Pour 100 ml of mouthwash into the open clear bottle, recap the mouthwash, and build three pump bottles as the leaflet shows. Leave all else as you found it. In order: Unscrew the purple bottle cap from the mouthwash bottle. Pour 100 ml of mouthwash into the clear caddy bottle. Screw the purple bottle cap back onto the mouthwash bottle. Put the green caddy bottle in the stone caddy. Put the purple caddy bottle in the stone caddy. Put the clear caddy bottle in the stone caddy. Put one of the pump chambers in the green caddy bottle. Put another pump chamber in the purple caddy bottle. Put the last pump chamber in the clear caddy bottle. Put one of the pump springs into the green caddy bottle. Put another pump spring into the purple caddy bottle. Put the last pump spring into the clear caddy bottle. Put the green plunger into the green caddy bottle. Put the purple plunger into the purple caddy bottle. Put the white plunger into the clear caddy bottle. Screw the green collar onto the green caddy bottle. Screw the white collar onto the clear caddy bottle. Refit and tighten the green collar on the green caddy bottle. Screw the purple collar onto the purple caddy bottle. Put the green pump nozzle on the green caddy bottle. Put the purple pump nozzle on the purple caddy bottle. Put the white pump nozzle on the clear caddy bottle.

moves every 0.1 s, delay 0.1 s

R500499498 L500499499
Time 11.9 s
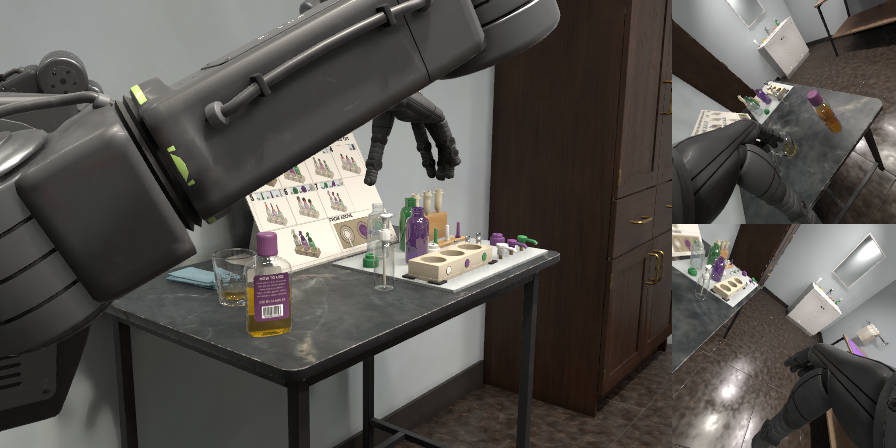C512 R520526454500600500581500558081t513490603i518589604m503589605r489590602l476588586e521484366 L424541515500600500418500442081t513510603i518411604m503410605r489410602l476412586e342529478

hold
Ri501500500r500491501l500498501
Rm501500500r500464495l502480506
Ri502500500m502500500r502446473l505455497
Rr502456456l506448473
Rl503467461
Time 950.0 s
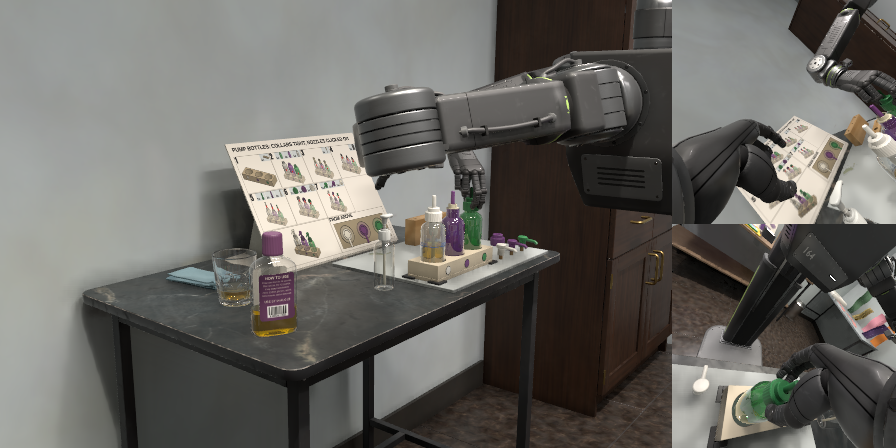C512 R571562615500600500524500403031t513517605i520561605m505560605r492534555l482533550e633497643 L520542570492577564509564424025t506479604i517421605m505463553r491464547l483465542e519513451

R501501500t502520495i499490498m499492497r500500499l500500499e497498499
R501504500t504539483i498482494m499482492r500500497l500500498e497499499
R501505500500502500500t507550469i497475489m499475487e497498499
R501505500500510500500t507546471i497476490m499476488l501500498e504499501
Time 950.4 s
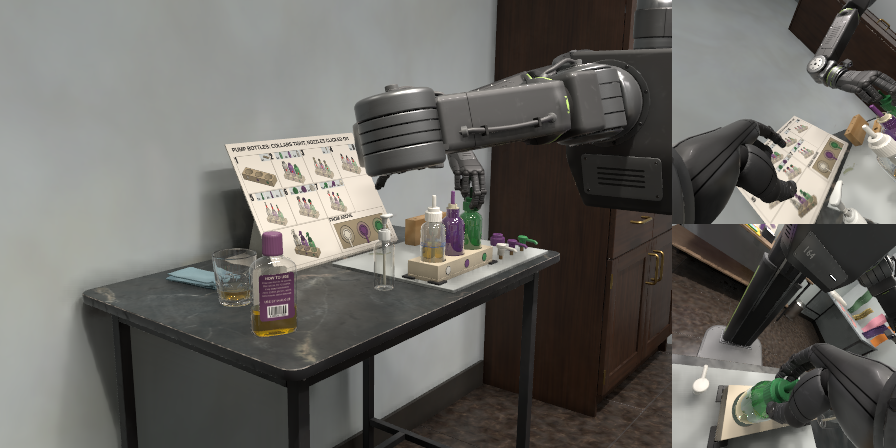C512 R571563615500600500523500403024t513521604i521557605m504558604r492534553l482533549e632496643 L520542570492577564509564424025t506479604i517421605m505463553r491464547l483465542e519513451

R501504500500522500500t507546472i496475489m500475488r500500498l501501498e517505505
R501504500500538500500t506541478i495479492m499478491r500500498e530504507
R502504500500551500500t505535484i495483494m497481493r500500498l500500498e539499507
R501505501500560500500t505528489i498487496m501485495r500500498l500500498
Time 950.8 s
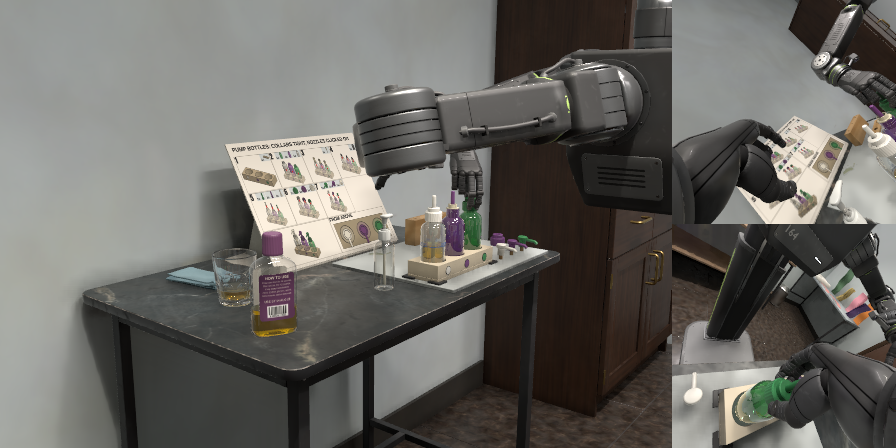C512 R571563615500600501490501401024t512521604i521557605m503558605r492534551l483534546e640496644 L520542570492577564509564424025t506479604i517421605m505463553r491464547l483465542e519513451

R501505501500565501500t504520494i498491498m502490497r500500498
R500505501500566501500t503512497i499495499m501493498r500500498l500500498e542492501
R501505501500566501500t501508498i499496499m500494499r500501498e535491499
R501504500499561502500t501507498m500495499l500501498e524488497
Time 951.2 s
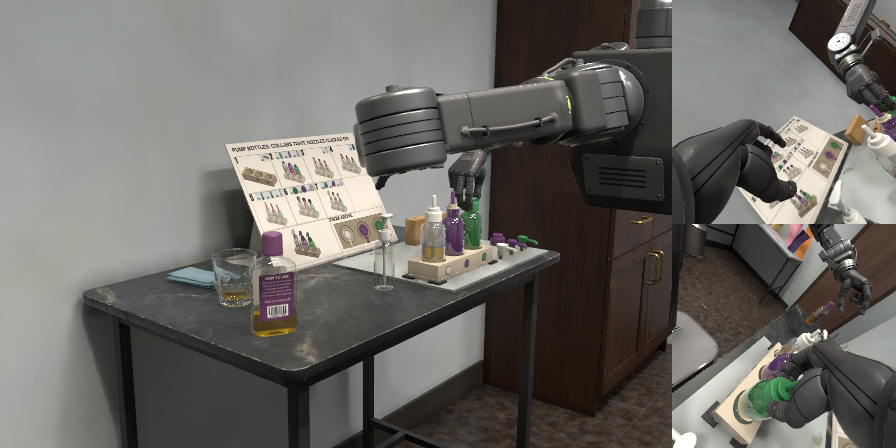C512 R571563615502600502427503432026t513520604i521559605m505559605r492534548l482534544e653492645 L520542570492577564509564424025t506479604i517421605m505463553r491464547l483465542e519513451

R501504500499557502500t501511498i498493499m500493499r499501499l500501499e512484496
R501503498498554502500t503525493i498487497m500487496r499501500l500501500
R501502498499556502500t505541480i497478492m499479491
R500502499500560503500t507548470i496473488m499474487
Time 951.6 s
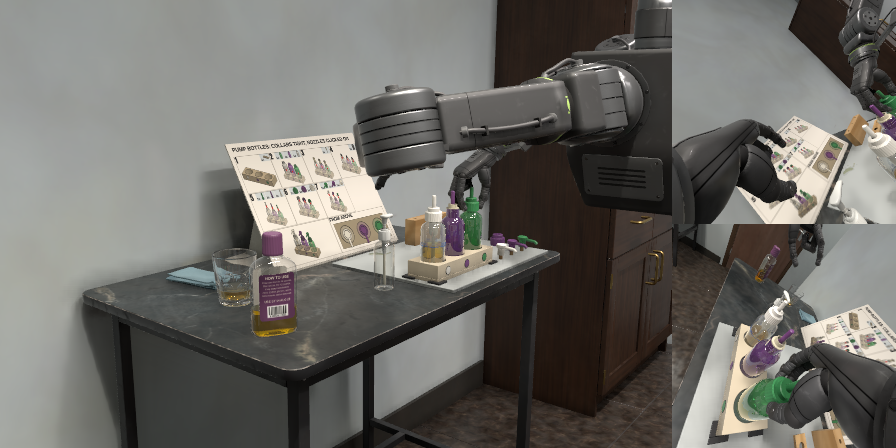C512 R571564615503600501401503487025t512521604i521558605m504559605r491535548l482535544e657489644 L520542570492577564509564424025t506479604i517421605m505463553r491464547l483465542e519513451

R499501501501564503500t508545473i496475489m500475487e478516504
R499501502501566503500t508541477i495477491m501476489r500501499l500500499
R499501501501567503500t508536483i493482494m499480492e448500497
R500501500501559503500t509530488i493486496m499484494e444487491
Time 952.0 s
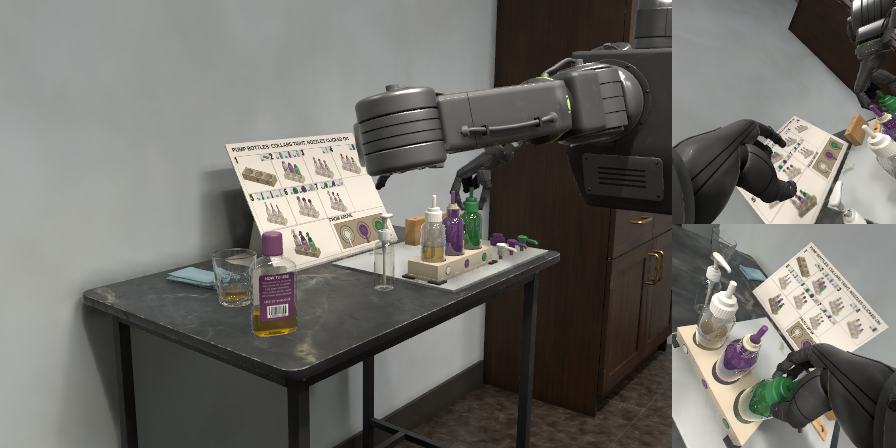C512 R571564615502600499416502555024t509521604i520557605m505559605r491536547l482535543e648493645 L520542570492577564509564424025t506479604i517421605m505463553r491464547l483465542e519513451

R500501500502541502500t509522493i498489497m500488496r500501499l500501499
Rt506514496i498493498m501491497
Rt504510498i498494499m500494499
Rt502508499i499496499m500495499
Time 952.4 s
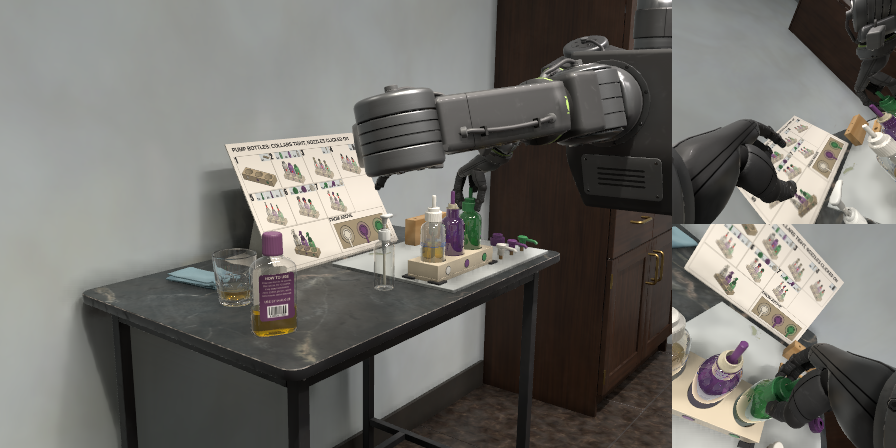C512 R571564615500600500440500580026t514520604i520558605m506558605r491537546l481536542e638489642 L520542570492577564509564424025t506479604i517421605m505463553r491464547l483465542e519513451

Rt501508499i499495499r500499501l501499501
Rt501515497i499492498m500493498
Rt502523493i498488497m500489496
Rt503530489i498485495m499486494
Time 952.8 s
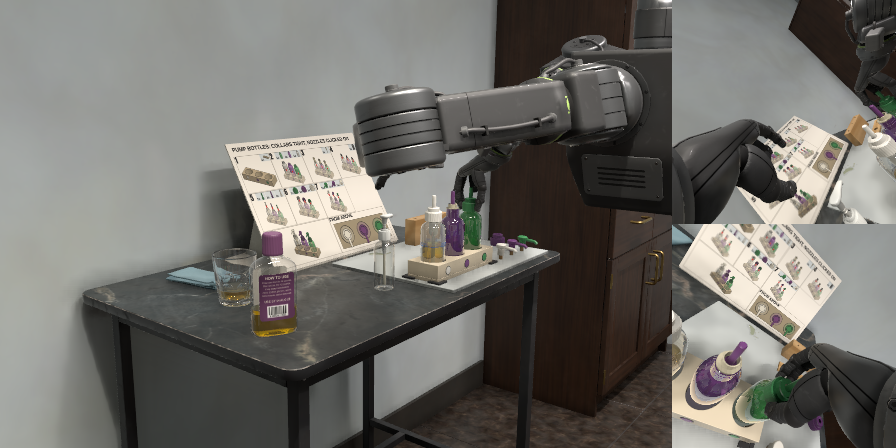C512 R571564615500600500441500580026t514519605i520558605m505558605r492536547l482535543e637489642 L520542570492577564509564424025t506479604i517421605m505463553r491464547l483465542e519513451

Rt502529489
Rt502528490i498486496m500487495
R501499500t501514496i499493498m501493498e499496499
R501495500t500499500i499500500m501500500e500490498
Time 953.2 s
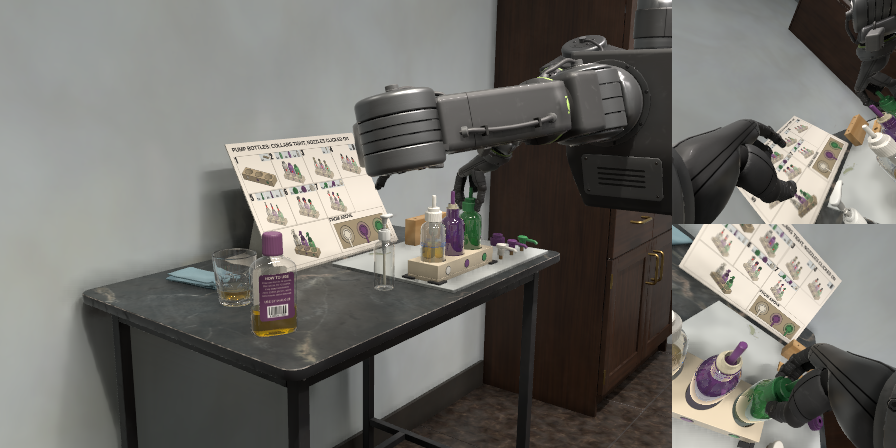C512 R571564615500600500441500580026t514520604i520558605m505558605r492536547l482535543e637489642 L520542570492577564509564424025t506479604i517421605m505463553r491464547l483465542e519513451

R501494500500497500500t500499500i500501500m500501500e503489498
R501494500500491500500t500499500i500502500m500502500e509492500
R502496499500478500500t500499500i500502500m500502500e521496503
R501498499500461500500t500498500i500503500m500503500e539509508
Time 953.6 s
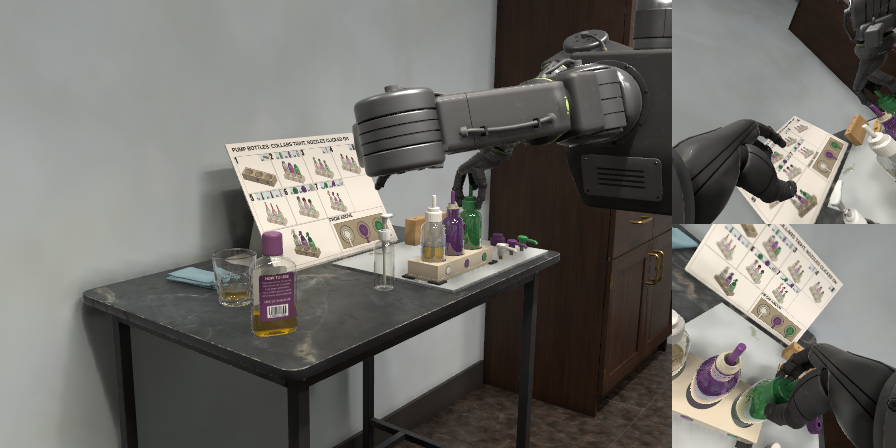C512 R571563615501600500434500575031t514517604i520560605m505560605r492536547l482535543e639486642 L520542570492577564509564424025t506479604i517421605m505463553r491464547l483465542e519513451

R501499500500447500500t500493500i500507500m500507500r500500501l500499501e551518509
R502500500500439500500t499495500r500497503l500498505e554522508
R502500501500437501500r500498505e547521505
R502499500499437501500r500499503l500499503e533513502
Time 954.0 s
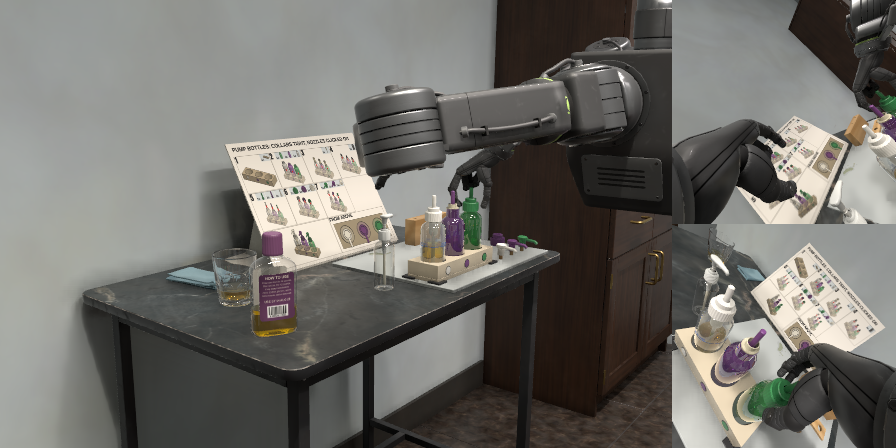C512 R571563615503600500403502523042t513512605i520567605m505567605r492534550l482533547e655492645 L520542570492577564509564424025t506479604i517421605m505463553r491464547l483465542e519513451

R500498501499439502500r500500502l500500501
R499498501499441502500r500500502l501500501e507513502
R498497501499441502500r500499502
R499498500498439502500r500500502l501500501
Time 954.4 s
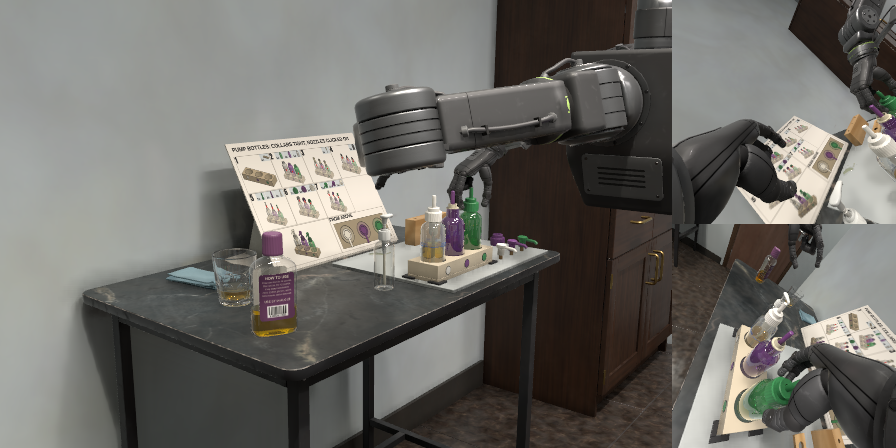C512 R571563616502600502409503458043t513512604i520567605m505567605r492534553l482533548e659495645 L520542570492577564509564424025t506479604i517421605m505463553r491464547l483465542e519513451

R500498499498436501500r500500502l500500501
R500498498497435501500l500500501
R500498497497434501500l500500501e454512499
R500499497498434500500
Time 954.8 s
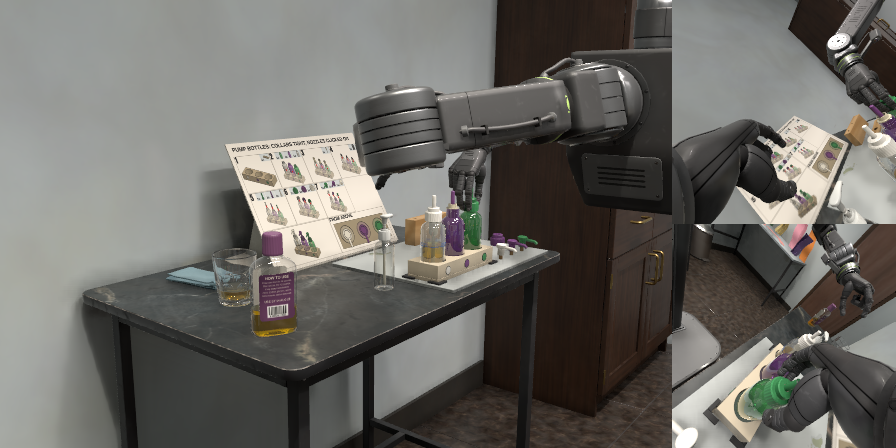C512 R571563616501600502459502409043t513512604i520567605m505567605r492533555l482533550e649502646 L520542570492577564509564424025t506479604i517421605m505463553r491464547l483465542e519513451

R501499497498434500500e442490491
R501499497499434500500e437472484
R501498499500439499500e434450474
R501498500500457499500e450456476
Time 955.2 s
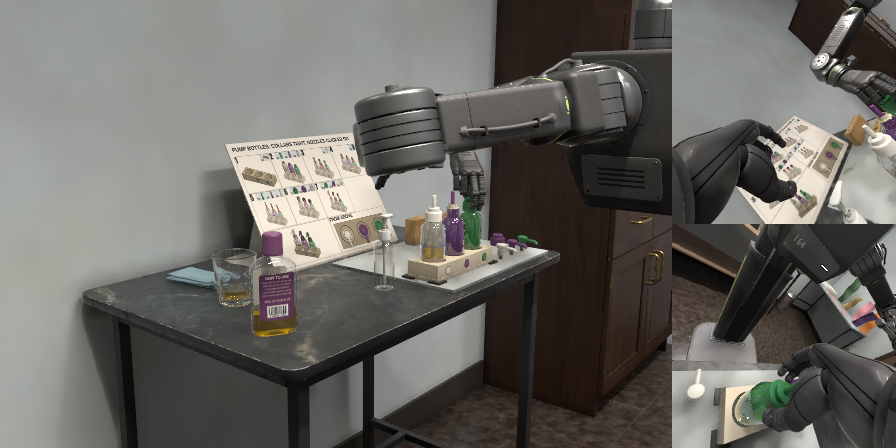C512 R571563615499600500529500404043t513512604i520567605m505567605r492534555l482533550e631496642 L520542570492577564509564424025t506479604i517421605m505463553r491464547l483465542e519513451

R501497502501476499500
hold
hold
hold
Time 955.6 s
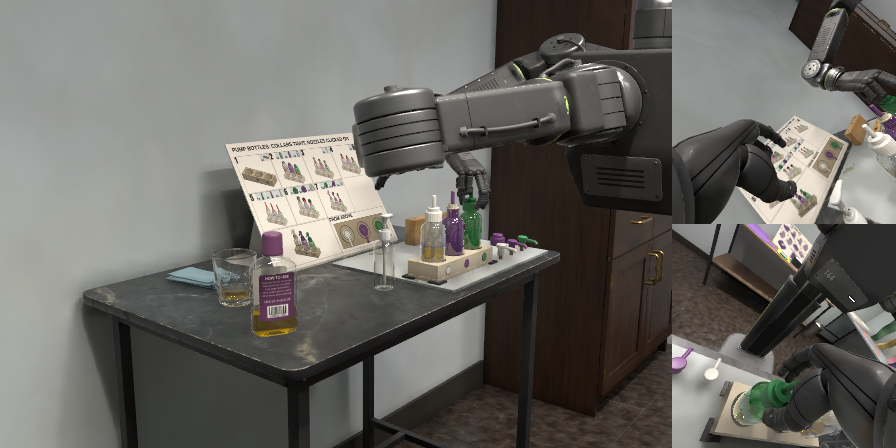C512 R571562615500600500548500413043t513512604i520567605m505567605r492534555l482533550e624489638 L520542570492577564509564424025t506479604i517421605m505463553r491464547l483465542e519513451

hold
hold
hold
hold
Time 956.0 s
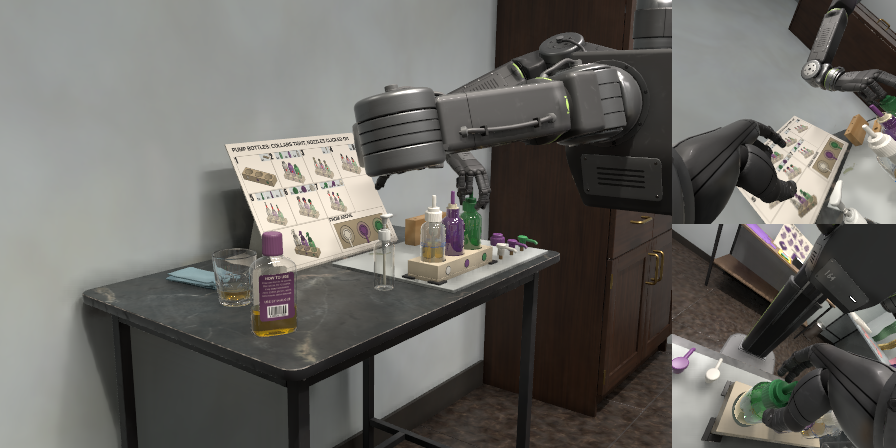C512 R571562615500600500549500413043t513512604i520567605m505567605r492534555l482533550e624489638 L520542570492577564509564424025t506479604i517421605m505463553r491464547l483465542e519513451

hold
hold
hold
hold
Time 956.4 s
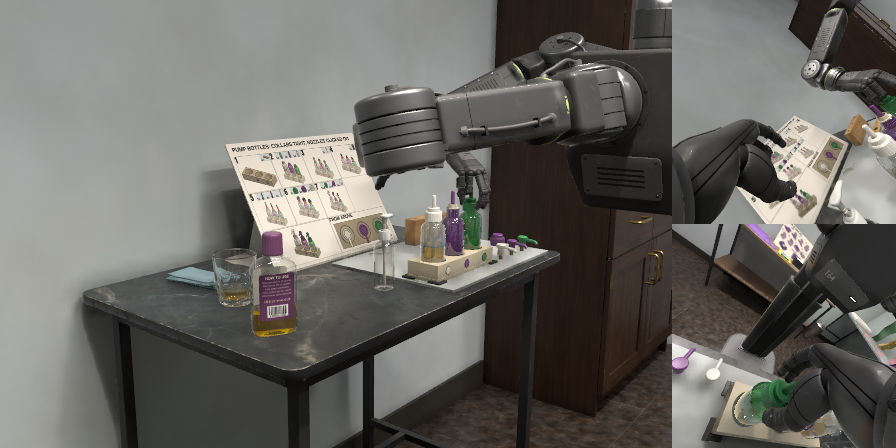C512 R571562615500600500549500413043t513512604i520567605m505567605r492534555l482533550e624489638 L520542570492577564509564424025t506479604i517421605m505463553r491464547l483465542e519513451

hold
hold
hold
Rt500503500i500497500m500497500
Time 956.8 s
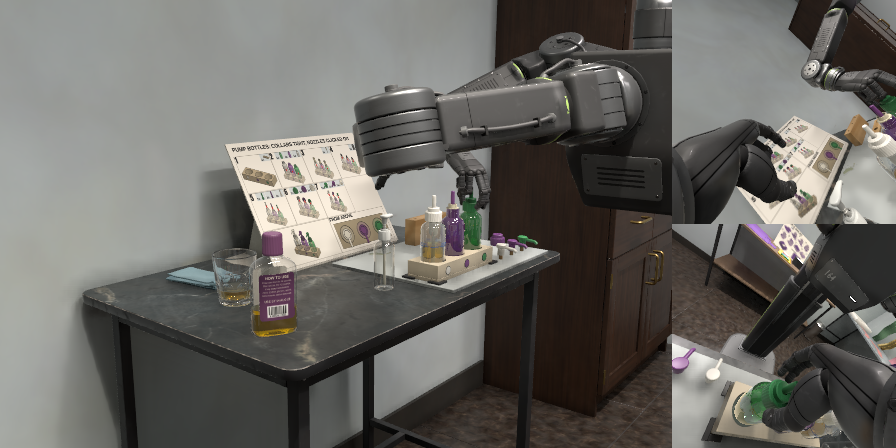C512 R571562615500600500549500413043t513512604i520567605m505567605r492534555l482533550e624489638 L520542570492577564509564424025t506479604i517421605m505463553r491464547l483465542e519513451

Rt500509500i500491500m500491500
R501500499t500506500i499497500m500497500
Rt502523494i499489498m500489497r500501499l500500499
Rt500502500i500496500m500496500r500500501l500500501
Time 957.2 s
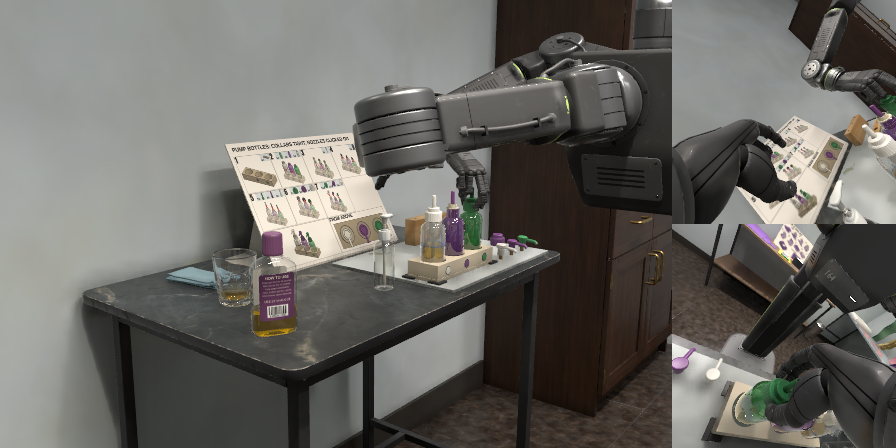C512 R571562615500600500549500413029t513520604i520561605m505561605r492534555l482533550e624489638 L520542570492577564509564424025t506479604i517421605m505463553r491464547l483465542e519513451

R501500500t500506499i500496499m500495499r500500501l500501500
Rt502526490i498485496m500485494r500500499l500501499
Rt506545475i497477492m499478489r500500497l501500498
Rt507549468i497475490m499475487l501500498
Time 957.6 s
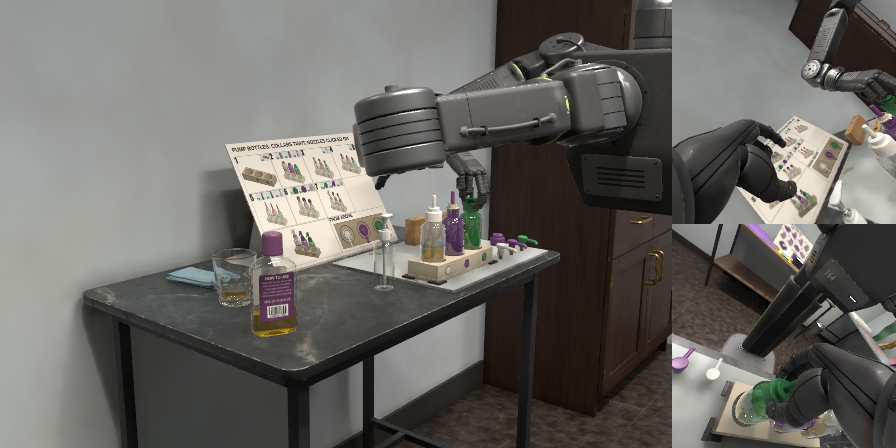C512 R571563615500600500549500413025t513521604i520558605m505559605r492534554l482533549e624489638 L520542570492577564509564424025t506479604i517421605m505463553r491464547l483465542e519513451

Rt507548468i497473489m499473487r500500498l501500498
Rt506546471r500500498l500500498
R501501500t504541476i497477491m501477489r500500498l500500498
R501503500t503535483i498481494m500480492r500500498l500500498
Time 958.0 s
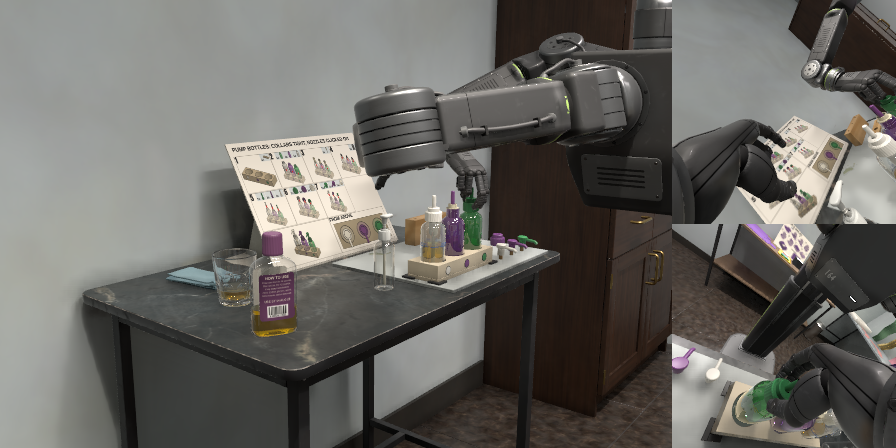C512 R571562615500600500549500413024t514522604i520558605m506559605r492534552l482533546e624489638 L520542570492577564509564424025t506479604i517421605m505463553r491464547l483465542e519513451

R501505500t502529488i498485496m499484494r500500498
R501507500500502500500t501522493i499490497m497488496r500500498l500500498
R501508500500509500500t500514497i499493499m500492498r500500498
R501507500500520500500t500511497i499495499m500494498r500501498l500501498
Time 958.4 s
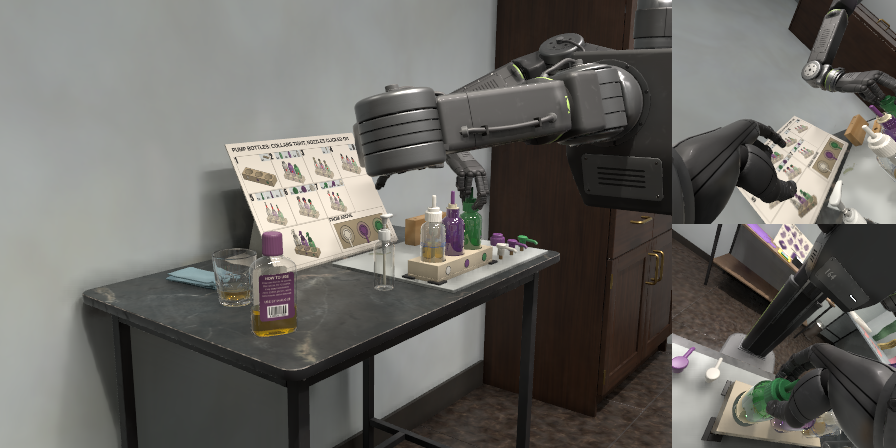C512 R571563615500600500546500411026t513520604i520558605m505559605r492533549l482533544e624489638 L520542570492577564509564424025t506479604i517421605m505463553r491464547l483465542e519513451

R501507499500534500500t500513497e527510512
R501506500500547500500t501521494i499492498m500491497e542518517
R501506500500555501500t503531488i498487496m499486495r499501500l500501500e553526519
R501505501500559501500t506545475i497478492m499478491e554520515
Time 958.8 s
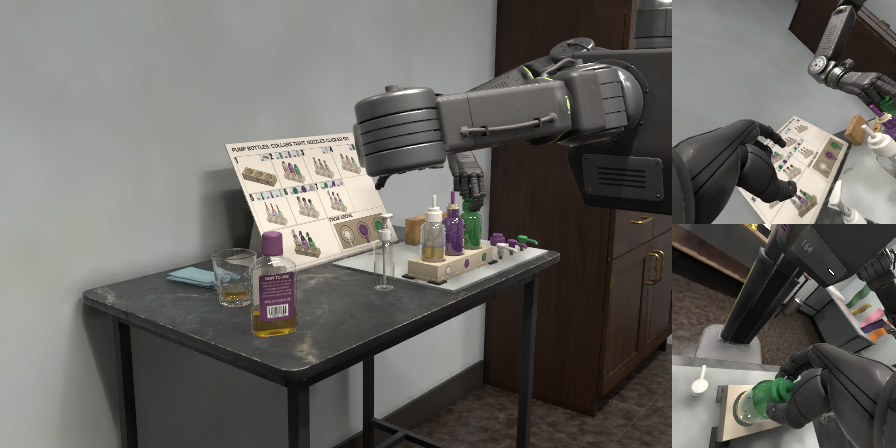C512 R571564615501600501504501400026t512520604i520557605m505559604r492534548l482535543e635493643 L520542570492577564509564424025t506479604i517421605m505463553r491464547l483465542e519513451

R501505501499561501500t508550467i497475489m499475488r500501500
R500505501499561501500i497474489m499474488r500501499
R500505501499561501500t509548469e541497502
R500505501500561501500t508545473i502476491m501477490e534495500
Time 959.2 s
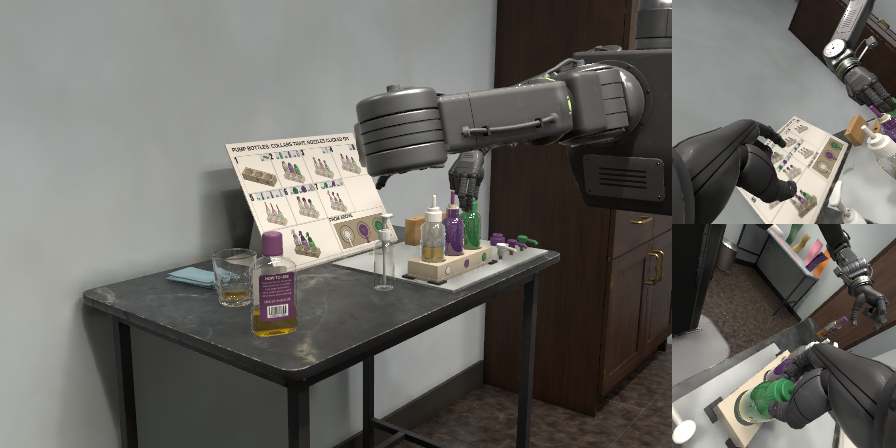C512 R571564615501600502442502419024t509521604i517557604m505559604r492536547l482535543e650494645 L520542570492577564509564424025t506479604i517421605m505463553r491464547l483465542e519513451

R500505501499560501500t510541478i500480493m500479491e527494499
R500506500499557502500t513535485i499487496m500482494r500501499l500500499e518499499
R500505500499557502500t517527490i498493498m500486496e513509501
R500505501499557502500t521519496i499498500m498490498
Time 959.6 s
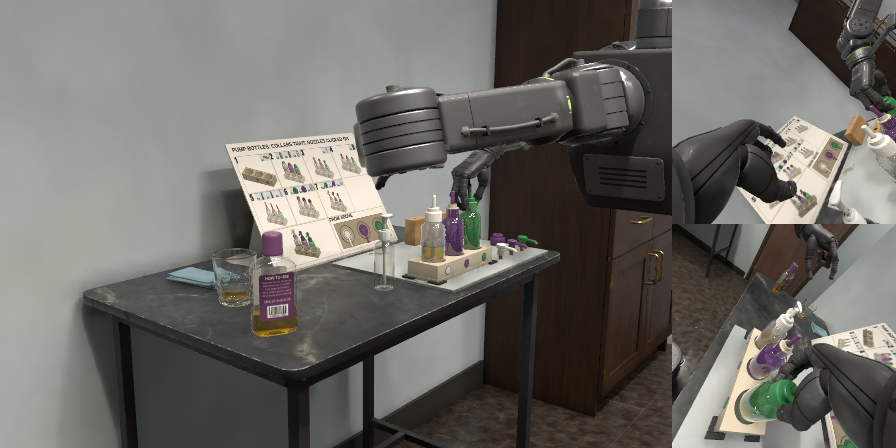C512 R571564615502600501405502469021t502523602i520554604m507559604r492536547l482535542e657493645 L520542570492577564509564424025t506479604i517421605m505463553r491464547l483465542e519513451

R499504502500546503500t517510499i499501501m498493499
R499500502500529503500t502506500i499496500
R499500500t497505499m500496500
Rt496506499i499495499m500497500r500499501l501500501
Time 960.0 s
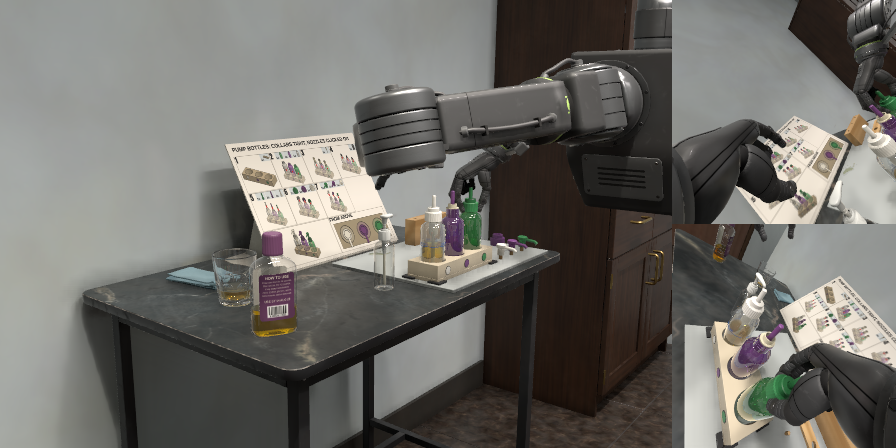C512 R571565615501600500400501508022t513522604i520557605m505557605r492537546l481535542e658497646 L520542570492577564509564424025t506479604i517421605m505463553r491464547l483465542e519513451

Rt498505499i499497499m500498500r500499502l501499502
Rt499505499r500499503
Rt500505499r500499503l500499503
Rt500506499r500499503
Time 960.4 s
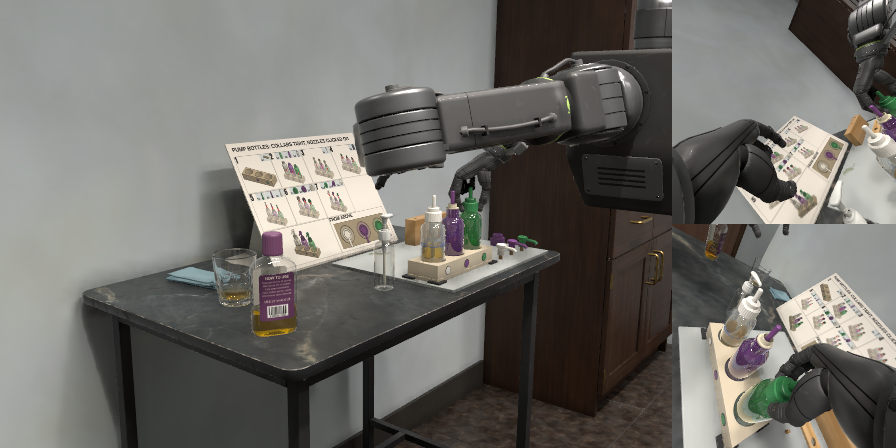C512 R571565615500600500400500509025t511520605i520557605m505558606r492535549l482534545e658497646 L520542570492577564509564424025t506479604i517421605m505463553r491464547l483465542e519513451

Rt499510498i499496499m501496499
Rt500515496i499494499m501494498r500500499
Rt500521494i499492498m500492497l500501498
Rt501521494i499491498m500491497r500500498
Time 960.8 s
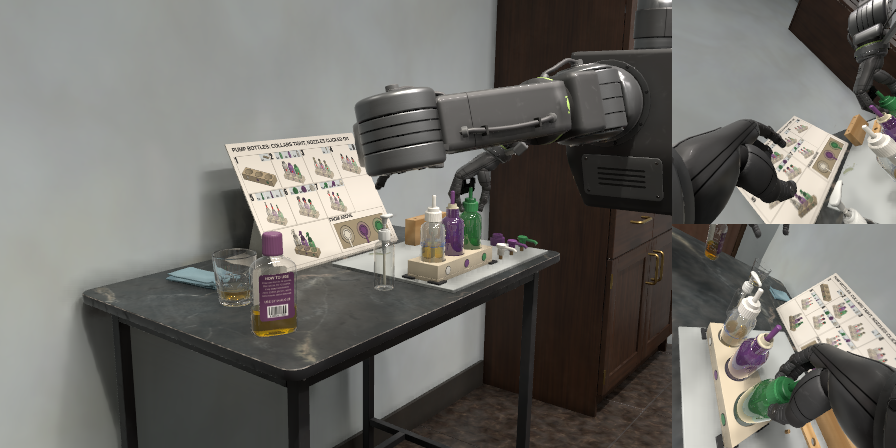C512 R571565615500600500400500509026t510520604i521558605m505559606r492535550l482534546e658497646 L520542570492577564509564424025t506479604i517421605m505463553r491464547l483465542e519513451

Rt501522494i498490498m500489497r500501498
Rt502522494l500500499
Rt502520495r500501498l500500499
Rt503519495
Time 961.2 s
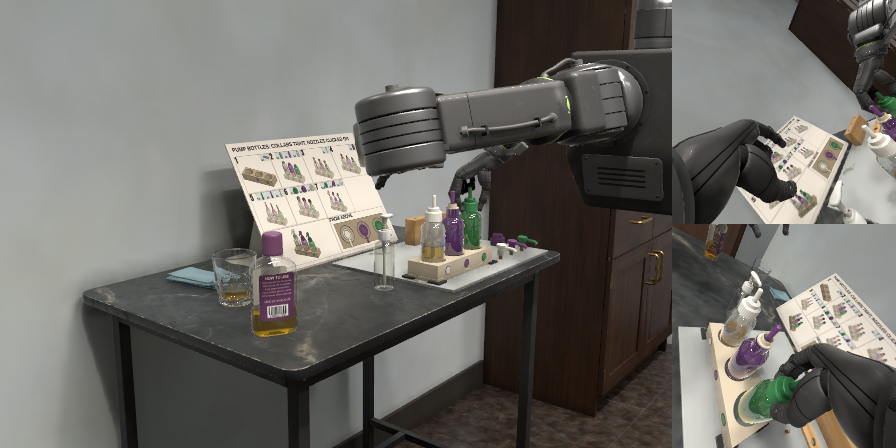C512 R571565615500600500400500509025t508521604i521558606m505560606r492536548l482535544e658497646 L520542570492577564509564424025t506479604i517421605m505463553r491464547l483465542e519513451

Rt502515496i498493498m500491497
Rt502512498i499495499m500493498
Rt501508499i499496499m500495499
R501500500t501503500i500499500m500498500
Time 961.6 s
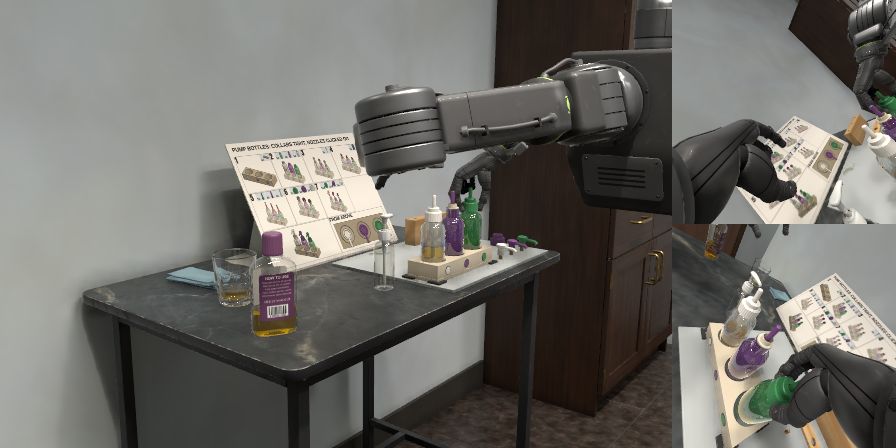C512 R571565615500600500400500509026t508519605i521557606m505559606r492536547l481535543e658497646 L520542570492577564509564424025t506479604i517421605m505463553r491464547l483465542e519513451

R501498500t500501500i500501500m500501500
R501493500t500500499
R501488500t500499500i500502500m500502500
R501486500t500498500i500502500m500502500
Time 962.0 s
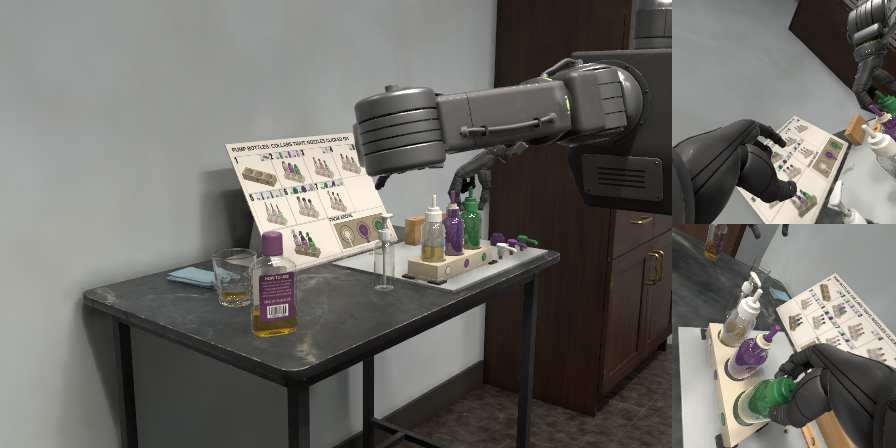C512 R571563615500600500400500509030t508518604i521559606m505561606r492536547l481535543e658496646 L520542570492577564509564424025t506479604i517421605m505463553r491464547l483465542e519513451

R501487500t500496500i500506500m500505500r500500501l500500501
R501491499t502495500i499507500m500505499r500500503
Rt503496500m500503499r500499503l501498504
Rt504498500i499502499r500498505l500499503
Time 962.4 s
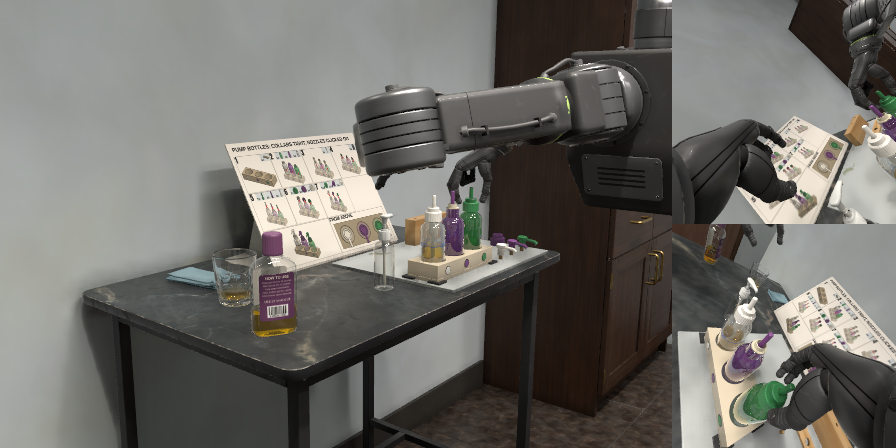C512 R571560615500600500400500509040t510513605i521566606m505566606r492536549l482534545e659495645 L520542570492577564509564424025t506479604i517421605m505463553r491464547l483465542e519513451

R501499500r500499503l501498503
Rr500500503l501499502
Rr500500502l501499502
hold
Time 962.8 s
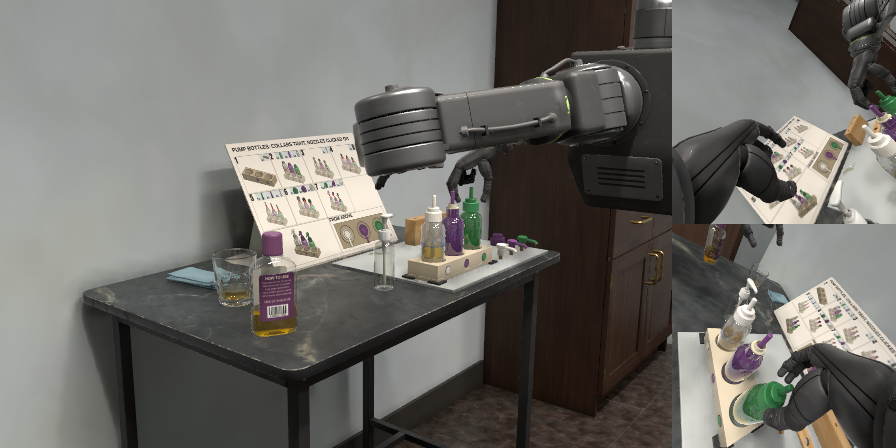C512 R571560615500600500400500509041t512513605i520566605m505566605r492534553l482532548e659495645 L520542570492577564509564424025t506479604i517421605m505463553r491464547l483465542e519513451

Rr500500502l500500501
hold
Rr500500501l500500501
hold
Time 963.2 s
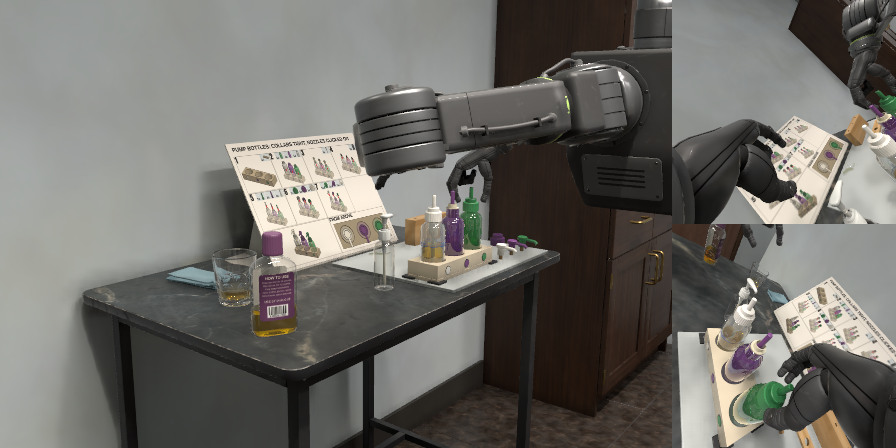C512 R571560615500600500400500509041t512513605i520566605m505566605r492534555l482532549e659495645 L520542570492577564509564424025t506479604i517421605m505463553r491464547l483465542e519513451

Rl500501501
hold
hold
hold
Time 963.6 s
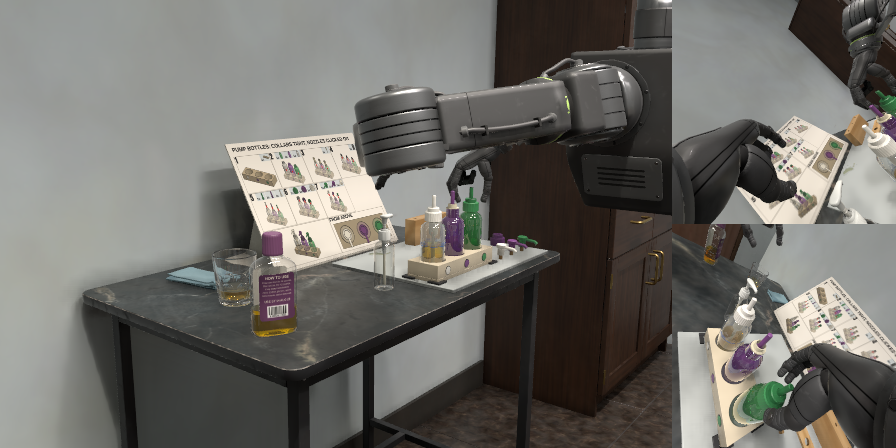C512 R571560615500600500400500509041t512513605i520566605m505566605r492534555l482533550e659495645 L520542570492577564509564424025t506479604i517421605m505463553r491464547l483465542e519513451

hold
hold
hold
hold
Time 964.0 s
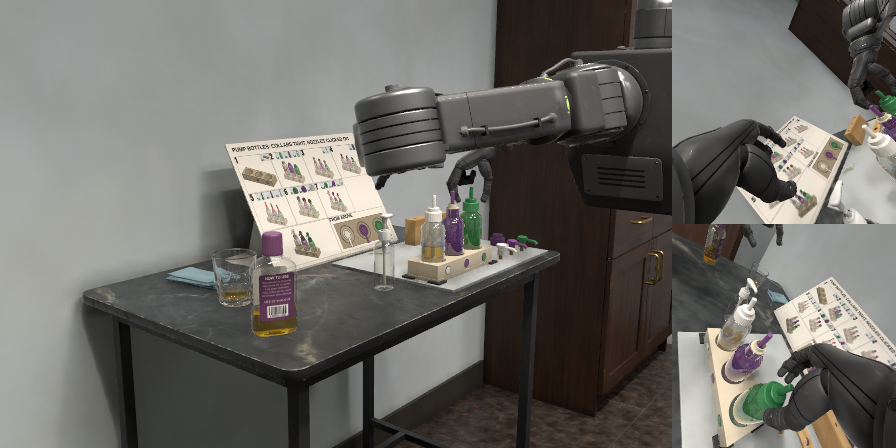C512 R571560615500600500400500509041t512513605i520566605m505566605r492534555l482533550e659495645 L520542570492577564509564424025t506479604i517421605m505463553r491464547l483465542e519513451

hold
hold
hold
hold
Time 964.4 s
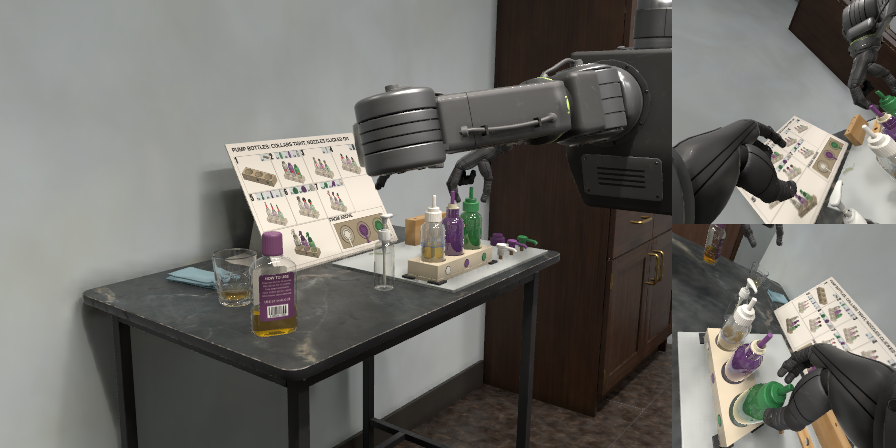C512 R571560615500600500400500509041t512513605i520566605m505566605r492534555l482533550e659495645 L520542570492577564509564424025t506479604i517421605m505463553r491464547l483465542e519513451

hold
hold
hold
Rt500503500i500498501m500497500
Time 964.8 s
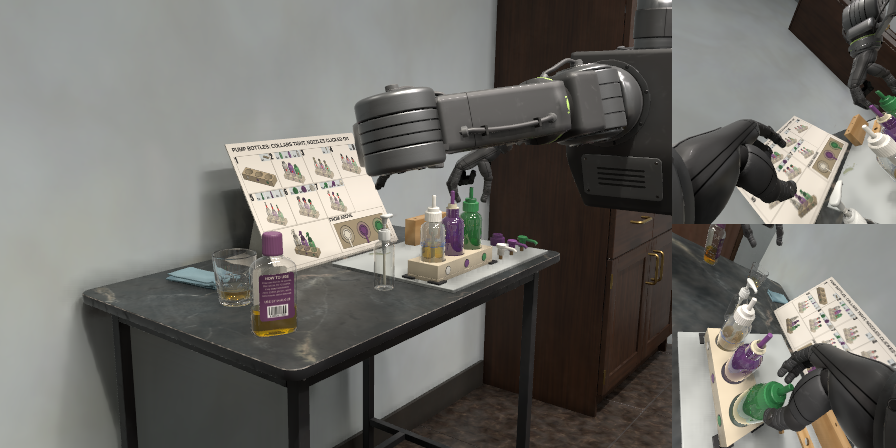C512 R571560615500600500400500509041t512513605i520566605m505566605r492534555l482533550e659495645 L520542570492577564509564424025t506479604i517421605m505463553r491464547l483465542e519513451

R502499499t500508500i500493501m500492500
Rt500512500i500488500m500488500
Rt501505499i500496499m500497499
R501501500t502523493i498488497m499489496r500500499l500500498
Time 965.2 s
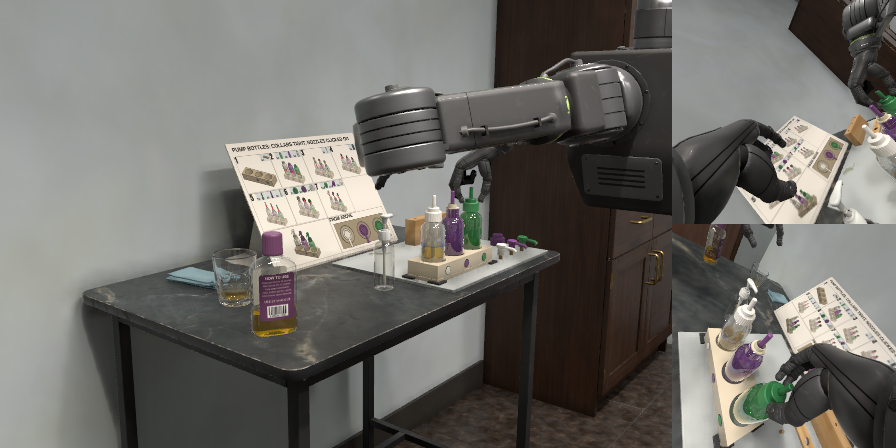C512 R571560615500600500400500509023t512522605i520557605m505557606r492534555l482533550e659495645 L520542570492577564509564424025t506479604i517421605m505463553r491464547l483465542e519513451

R501504500t503525491i498488496m499487495r500500497
R501506500m500486495
R501508499t502523491i499488496l500500498
R501509499t503522490i499488496m500488495r500500498
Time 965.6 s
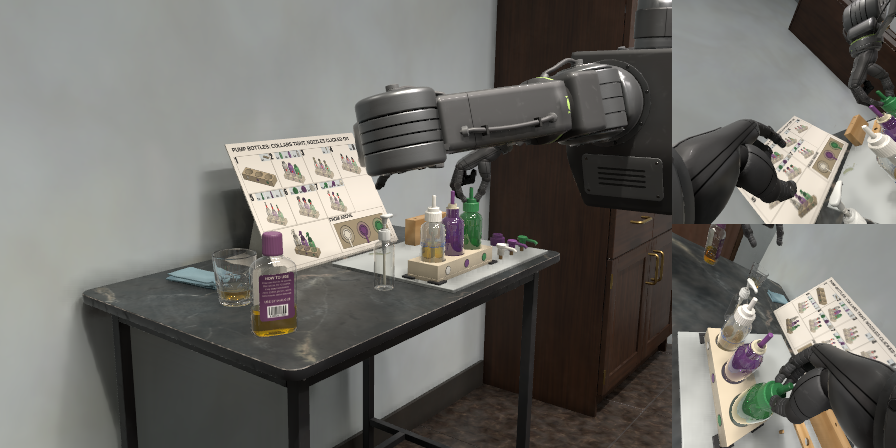C512 R571560615500600500400500509011t513530602i520556605m505551603r492534552l482533548e659495645 L520542570492577564509564424025t506479604i517421605m505463553r492464547l482465542e519513451

R501510500500502500500t503521491i498486496l501501498
R500510500500507500500i497484495m499490496r499501498l501501498
R501510500500515499500t502519492
R500511500500526499500t502517493i497485495m500489495e483506502
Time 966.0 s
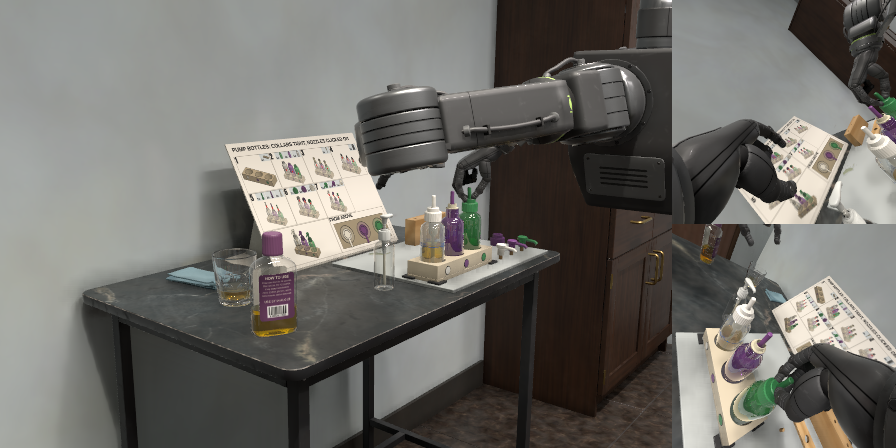C512 R571560615499600500401499515000t516540598i521552604m503550603r492535551l481534546e659496645 L520542570492577564509564424025t506479604i517421605m505463553r492464547l481465543e519513451

R502510500500536499500i497486496r500501499l500500499e474504501
R502510500500543498500e464503501
R502511500500546498500t502515492i497487496m502487494e454497498
R502511500499548498500t503516492m502486494r500501499l501500499e447486494
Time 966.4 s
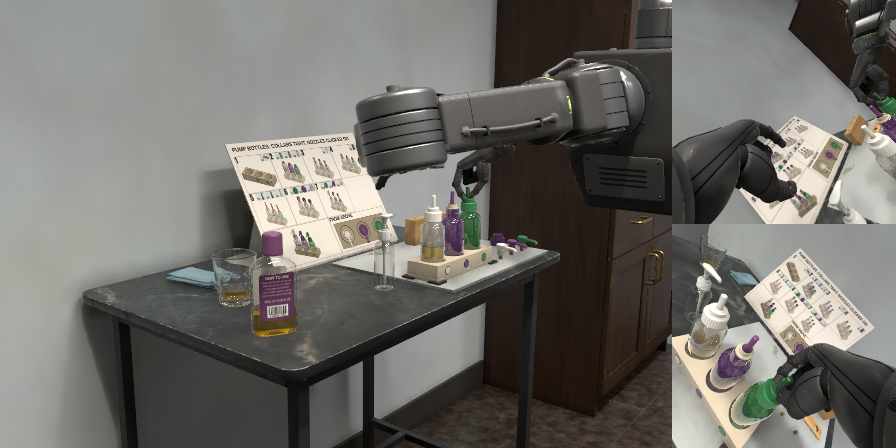C512 R571560615498600500415498553000t514541598i522550604m503553603r492535550l481534545e651496646 L520542570492577564509564424025t506479604i517421605m505463553r492464547l481465543e519513451

R502511499499548498500t503516491i495487494r499501498e441473487
R502511499499548497500t503512494i496490496l501501498e435461478
R504512501499546496500t502507498i496495500m500490496e436455471
R504512501500535495500t502504499i497497501m501492497r500501499e448466474
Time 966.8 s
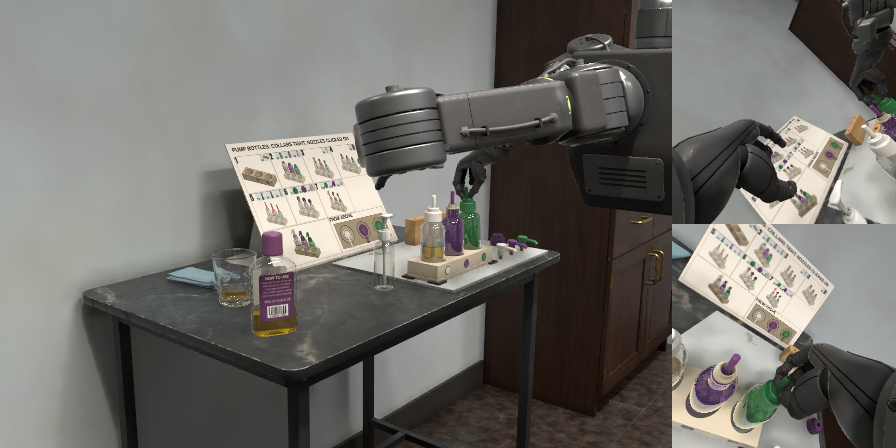C512 R570560615495600500451498587000t512541599i521547601m504551603r492536548l481535544e635485640 L520542570492577564509564424025t506479604i517421605m505463553r492464547l481465543e519513451

Rt503506498i497496501m501491497r500501499e467481483
R504511501t503505499i497498502l501500499
Rt504511496i497495501m501488496
R504511500498503496500t505512495i497496500m500487495
